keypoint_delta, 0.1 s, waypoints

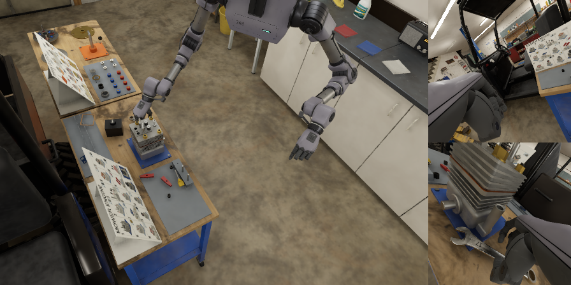R -268 1238 1076, 5 100 -6, -58 -2 -81, 15, tips 15 25 108, 23 67 110, 5 43 74, -11 40 66, -27 37 60. L 420 986 718, -26 94 -24, 47 34 82, 0, tips 21 -44 80, 20 -47 125, 5 -44 74, -11 -40 66, -27 -37 60. Base. Camera 1256, 7 78 62, 100 -9 0

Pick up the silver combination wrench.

R507492500491502505492499493t500500500i500501500m500500500r500500500l500500500 L500500500500500500500500500t500499500i500500500m500500500r500500500l500500500 B500500500
